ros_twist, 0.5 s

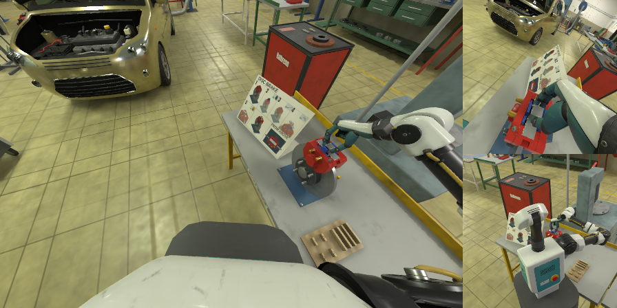R 437 -334 1041, -7 25 -97, 93 37 3, 19, tips 15 25 124, 24 59 125, 6 59 125, -10 43 56, -22 41 51. Base. Camera 70 -1 1478, 58 3 -81, 5 -100 0

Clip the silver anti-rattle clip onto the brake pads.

twist: {linear: {x: 0.001, y: 0.002, z: 0.007}, angular: {x: 0.00, y: 0.00, z: 0.00}}
gripper: {position: 0.005}
thumb: {thumb_x: 0.000, thumb_y: -0.031, thumb_z: 0.011}
index: {index_x: 0.004, index_y: 0.014, index_z: 0.006}
middle: {middle_x: 0.002, middle_y: 0.012, middle_z: 0.005}
ring: {ring_x: 0.000, ring_y: 0.000, ring_z: 0.000}
little: {little_x: 0.000, little_y: 0.000, little_z: 0.000}
cmd_vel: {linear: {x: 0.000, y: 0.000}, angular: {z: 0.000}}
